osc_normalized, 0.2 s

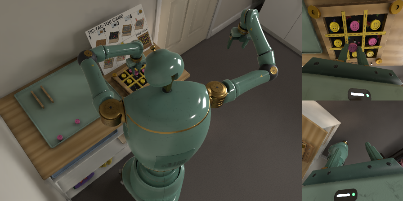R 405 -510 293, 1 0 -100, -17 -99 0, 75. L 483 48 95, 0 0 -100, 24 -97 0, 27. Base. Camera -499 257 1386, 50 -17 -85, -23 -97 5

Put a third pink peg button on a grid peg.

[0.000, 0.000, 0.000, 0.000, 0.000, 0.000, -0.37, 0.005, -0.018, -0.039, 0.000, 0.000, 0.000, 0.62, 0.000, 0.000, 0.000]
